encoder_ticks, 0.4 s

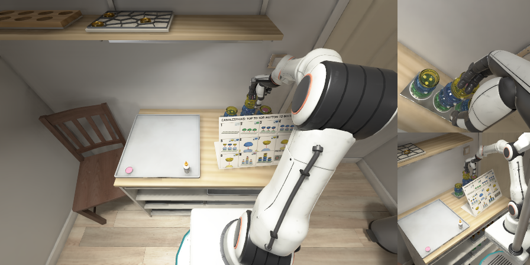R joints 19 19 98 17 35 -48, 703 -150 266, 1 1 -100, 100 2 1, 50, tips 21 31 177, 34 102 178, 9 102 178, -14 57 94, -30 55 84. Torso joints 586. Base. Head 0 50. Camera 19 155 828, 64 0 -77, 0 -100 0
2266,2265,3162,2241,2443,1503,50,21,31,177,34,102,178,9,102,178,-14,57,94,-30,55,84,586,0,0,2048,2047,2622

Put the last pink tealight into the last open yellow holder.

2175,2221,3231,1956,2355,1996,51,21,31,177,34,102,179,9,102,178,-14,57,94,-30,55,84,586,0,0,2048,2047,2622
